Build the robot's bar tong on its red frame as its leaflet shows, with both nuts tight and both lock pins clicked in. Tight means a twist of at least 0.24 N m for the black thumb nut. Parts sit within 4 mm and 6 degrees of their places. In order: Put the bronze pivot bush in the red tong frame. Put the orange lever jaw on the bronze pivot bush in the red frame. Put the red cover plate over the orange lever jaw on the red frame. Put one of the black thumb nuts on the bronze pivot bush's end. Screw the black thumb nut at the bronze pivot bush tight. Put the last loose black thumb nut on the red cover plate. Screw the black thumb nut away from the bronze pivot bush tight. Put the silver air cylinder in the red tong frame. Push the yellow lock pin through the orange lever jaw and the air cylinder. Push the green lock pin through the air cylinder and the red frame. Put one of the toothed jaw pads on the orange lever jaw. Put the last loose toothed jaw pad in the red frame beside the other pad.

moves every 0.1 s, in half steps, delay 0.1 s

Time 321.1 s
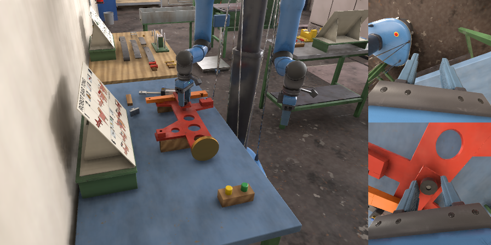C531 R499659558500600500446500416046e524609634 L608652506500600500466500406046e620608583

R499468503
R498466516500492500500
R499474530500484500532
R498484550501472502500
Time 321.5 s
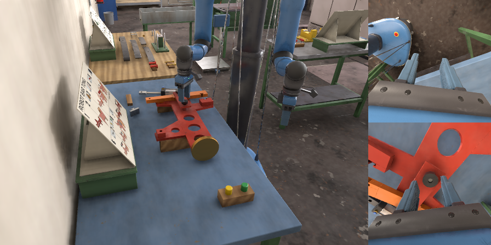C531 R499652562500600500452500413046e525609636 L607652505500600500466500406046e620608583

R495494564501464502500
R493498558500470500500
R496498544500478500500
R499500523
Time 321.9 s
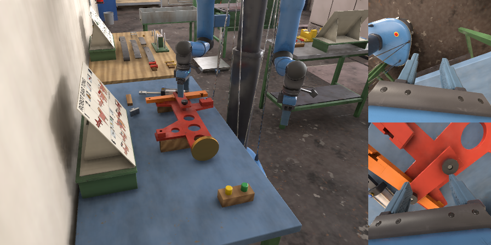C531 R498651574500600500473500404078e529607646 L608652506500600500466500406046e620608583

R499500506502496499500
hold
hold
hold
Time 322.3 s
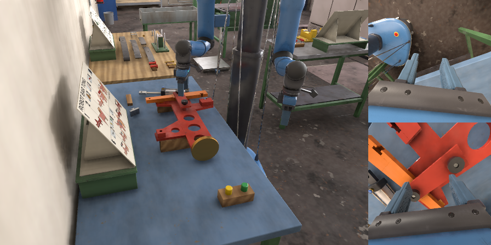C531 R498651574500600500474500403078e529607646 L607652505500600500466500406046e620608583

B501502494
B504504482
B506507470
B509510459
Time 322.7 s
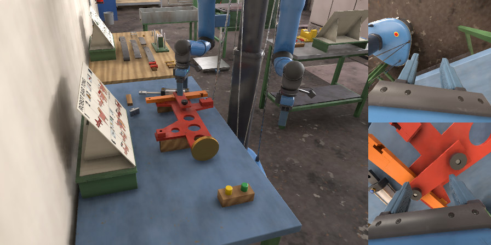C531 R496651577500600500469500405078e531607647 L602652503500600500461500408046e619608579

B511513449
B513515441
B514516434
B516516429
